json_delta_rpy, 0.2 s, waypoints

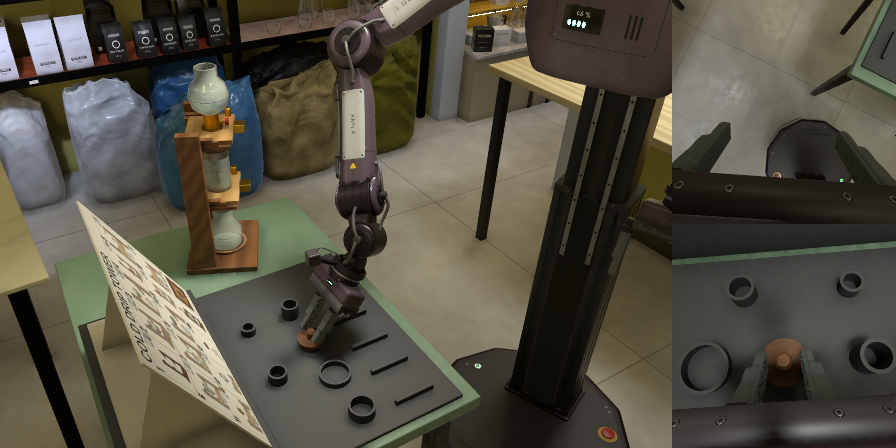R 501 -299 36, 52 -19 -83, -35 -94 0, 34. L 255 199 255, 34 -1 -94, 0 -100 1, 110. Base. Camera 1144 289 866, -64 -53 -56, -63 77 0

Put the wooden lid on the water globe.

{"right": {"position": {"x": 0.0, "y": -0.9, "z": 0.1}, "rotation": {"roll": -0.4, "pitch": -0.3, "yaw": 0.0}, "grip": 0.00}, "left": {"position": {"x": 0.0, "y": -0.1, "z": 0.0}}, "base": {"forward": -0.1, "left": 0.1, "turn_left": 0.0}}
